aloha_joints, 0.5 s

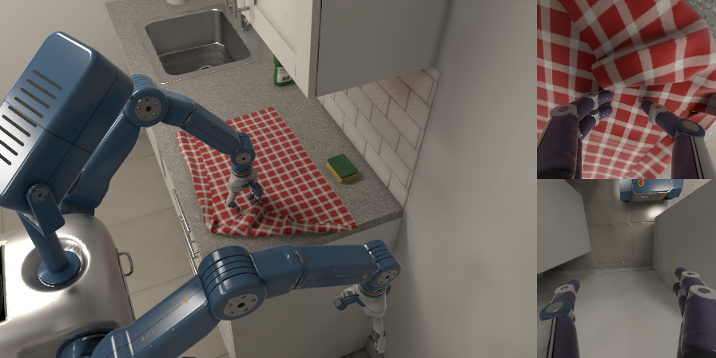R joints 131 0 65 0 -64 -90, 660 -225 1014, 0 0 -100, 0 100 0, 126, tips 0 -75 146, 12 74 147, -12 74 147. L joints 139 11 99 -18 -38 22, 554 295 931, 2 5 -100, -96 -27 -3, 39, tips 0 29 146, 12 -27 147, -12 -27 147. Torso joints 717. Camera 253 -686 2095, 25 65 -72, 93 -38 -2
[2.430, 0.190, 1.732, -0.315, -0.669, 0.389, 0.31, 0.000, 0.029, 0.146, 0.012, -0.027, 0.147, -0.012, -0.027, 0.147, 2.279, 0.000, 1.137, 0.000, -1.125, -1.570, 1.00, 0.000, -0.075, 0.146, 0.012, 0.074, 0.147, -0.012, 0.074, 0.147, 0.717]

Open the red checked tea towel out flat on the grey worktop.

[2.418, 0.193, 1.729, -0.311, -0.663, 0.378, 0.32, 0.000, 0.027, 0.146, 0.012, -0.023, 0.147, -0.012, -0.026, 0.147, 2.276, -0.001, 1.132, 0.001, -1.128, -1.570, 1.00, 0.000, -0.075, 0.146, 0.012, 0.074, 0.147, -0.012, 0.074, 0.147, 0.717]
